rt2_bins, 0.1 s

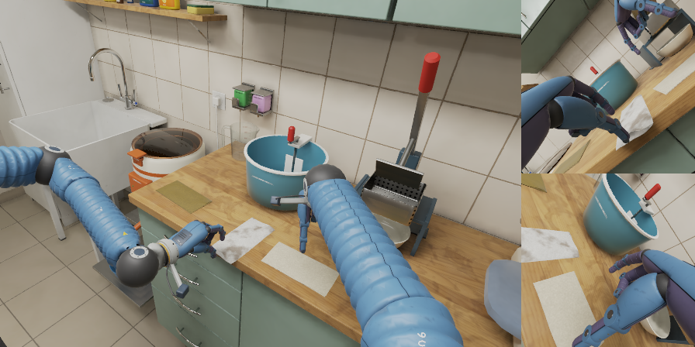R 774 -353 122, 0 0 -100, 87 50 0, 84, tips 15 -26 139, 15 111 142, 6 34 80, -9 31 70. L 642 -166 49, 68 -5 -74, -73 4 -68, 19, tips 17 -18 144, 15 -68 142, 6 -34 80, -8 -32 71. Camera 178 -591 669, 72 46 -52, 57 -82 6

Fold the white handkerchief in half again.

0 128 128 128 128 128 128 70 128 128 128 128 128 128 128 128 128 128 128 128 126 128 124 127 113 127 213 128 128 128 128 128 128 128 128 128 128 128 128
